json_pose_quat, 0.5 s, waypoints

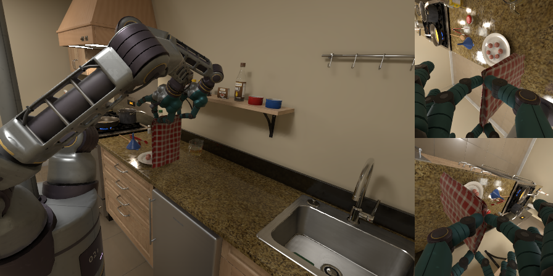R 281 565 392, -43 57 -70, -70 28 66, 1, tips 0 -16 232, 37 124 232, 0 13 234, -37 124 232. L 391 709 393, -55 41 -73, 58 -44 -69, 0, tips 0 15 232, 37 -125 232, 0 -13 235, -37 -125 232. Camera 541 -620 669, 2 95 -31, 100 0 7
{"right": {"position": [0.281, 0.565, 0.392], "rotation": [0.046, 0.459, -0.800, -0.384], "gripper": 0.001, "thumb": [0.000, -0.016, 0.232], "index": [0.037, 0.124, 0.232], "middle": [0.000, 0.013, 0.234], "ring": [-0.037, 0.124, 0.232]}, "left": {"position": [0.391, 0.709, 0.393], "rotation": [0.330, -0.832, -0.414, 0.164], "gripper": 0.000, "thumb": [0.000, 0.015, 0.232], "index": [0.037, -0.125, 0.232], "middle": [0.000, -0.013, 0.235], "ring": [-0.037, -0.125, 0.232]}}

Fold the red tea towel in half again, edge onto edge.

{"right": {"position": [0.283, 0.564, 0.392], "rotation": [0.045, 0.459, -0.798, -0.388], "gripper": 0.000, "thumb": [0.000, -0.006, 0.227], "middle": [0.000, -0.002, 0.228], "ring": [-0.037, 0.125, 0.232]}, "left": {"position": [0.392, 0.709, 0.394], "rotation": [0.332, -0.831, -0.414, 0.164], "thumb": [0.000, 0.005, 0.227], "index": [0.037, -0.124, 0.232], "middle": [0.000, 0.005, 0.227]}}
